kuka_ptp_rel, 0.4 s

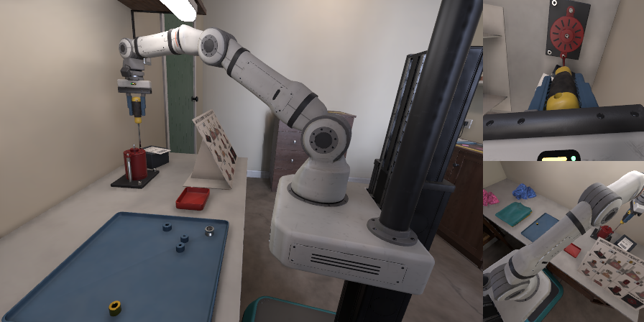R joints 14 53 43 0 85 -129, 750 -175 1045, -1 1 -100, 91 41 0, 33. Torso joints 484. Base. Camera 156 613 1164, 19 -93 -31, -97 -22 6

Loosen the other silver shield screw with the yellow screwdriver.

PTP_REL {A1 0.00, A2 0.13, A3 -0.67, A4 0.00, A5 0.56, A6 0.01}
GRIP(24.1)
